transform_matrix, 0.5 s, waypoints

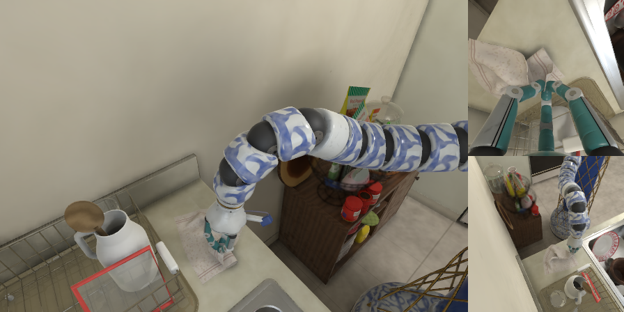R 833 98 996, 20 9 -98, 43 88 17, 0, tips 0 -9 148, 5 4 148, -5 4 148. Camera 732 442 1573, 12 -76 -64, -99 -13 -4
matrix: -0.879 0.434 0.199 0.833 0.457 0.885 0.089 0.098 -0.137 0.169 -0.976 0.996; gripper: 0.000; thumb: 0.000 -0.009 0.148; index: 0.005 0.004 0.148; middle: -0.005 0.004 0.148

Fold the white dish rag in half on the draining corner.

matrix: -0.880 0.434 0.192 0.839 0.456 0.886 0.088 0.108 -0.132 0.165 -0.977 0.983; gripper: 0.043; thumb: 0.000 0.022 0.126; index: -0.028 -0.017 0.115; middle: 0.030 -0.017 0.114
